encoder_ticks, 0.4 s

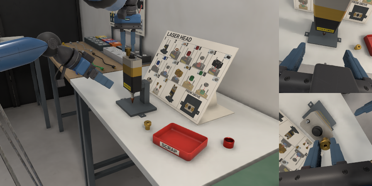R joints -42 55 43 0 -98 -9, 554 215 243, 0 0 -100, -78 63 0, 25. L joints 4 -28 125 14 -48 -18, 428 199 149, 75 -13 -65, -17 -99 0, 94. Torso joints 819. Base. Camera 15 -511 453, 58 71 -40, 77 -63 0
1567,2678,2537,2047,932,1948,25,2090,1724,3465,2205,1502,1841,94,819,0,0,2048

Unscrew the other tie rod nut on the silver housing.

1568,2674,2546,2049,925,1325,16,2088,1724,3466,2202,1503,1844,94,819,0,0,2048
